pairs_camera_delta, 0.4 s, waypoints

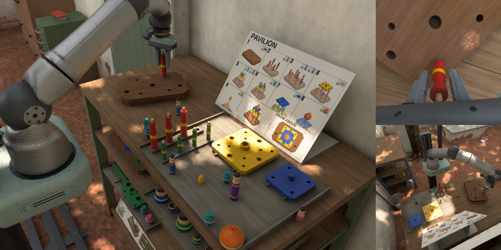R -101 -258 1334, 0 81 59, -86 -30 42, 33. Base. Camera 1533, 0 -81 -59

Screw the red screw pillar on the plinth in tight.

position x=+0 y=+1 z=+0 rotation rx=+0.0 ry=-2.2 rz=-1.6 | base forward=+0 left=+0 turn_left=+0.0
